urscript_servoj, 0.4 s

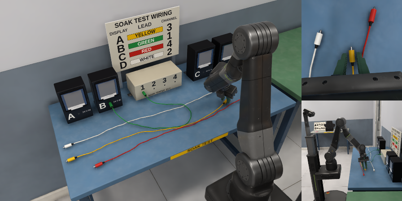R joints 13 29 109 -35 35 86, 466 -220 27, 12 -36 -92, -95 -32 0, 22. Torso joints 380. Base. Camera -248 545 881, 69 -33 -65, -47 -88 -5
servoj([0.2189, 0.5124, 1.8942, -0.6055, 0.6123, 1.5069])
rq_move(203)
set_torso([0.380])
set_base([0.000, 0.000, 0.0000])

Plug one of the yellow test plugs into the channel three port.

servoj([0.2243, 0.5373, 1.9067, -0.6381, 0.5796, 1.5460])
set_base([0.000, 0.000, -0.0001])
